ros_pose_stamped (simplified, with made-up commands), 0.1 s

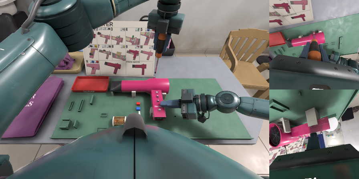R 354 -124 93, 24 86 -46, -96 27 0, 0. L 523 -104 255, 1 0 -100, -41 -91 0, 29. Base. Head 0 52. Camera 104 0 508, 62 0 -78, 0 -100 0
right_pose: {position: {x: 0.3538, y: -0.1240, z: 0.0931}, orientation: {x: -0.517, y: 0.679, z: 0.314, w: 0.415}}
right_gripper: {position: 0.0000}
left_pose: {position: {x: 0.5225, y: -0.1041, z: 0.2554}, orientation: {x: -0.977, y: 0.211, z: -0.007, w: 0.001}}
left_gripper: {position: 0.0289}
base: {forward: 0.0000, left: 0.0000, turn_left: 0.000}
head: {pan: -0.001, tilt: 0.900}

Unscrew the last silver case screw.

right_pose: {position: {x: 0.3535, y: -0.1249, z: 0.0901}, orientation: {x: -0.518, y: 0.681, z: 0.313, w: 0.412}}
left_pose: {position: {x: 0.5245, y: -0.1041, z: 0.2414}, orientation: {x: -0.969, y: 0.245, z: -0.007, w: 0.001}}
left_gripper: {position: 0.0000}
